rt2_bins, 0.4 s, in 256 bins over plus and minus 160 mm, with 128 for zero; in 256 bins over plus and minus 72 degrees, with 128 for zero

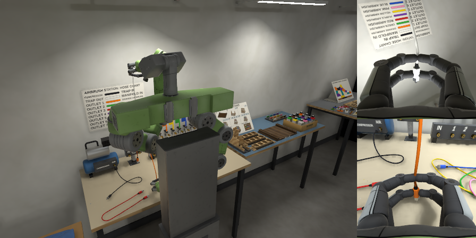R 317 -15 56, 91 0 -42, 3 -100 6, 0, tips 18 -6 129, 18 4 129, -18 11 129, -18 -13 130. L 496 17 755, 86 34 -38, -21 92 34, 0, tips 19 8 131, 18 -6 131, -18 -11 129, -18 11 129. Base. Camera -754 381 982, 81 -43 -39, -48 -88 -3

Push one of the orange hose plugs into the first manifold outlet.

0 128 128 128 128 128 128 254 128 128 128 128 128 128 128 128 128 128 128 128 128 128 128 128 128 128 255 128 128 128 128 128 128 128 128 128 128 128 128 128 128 128
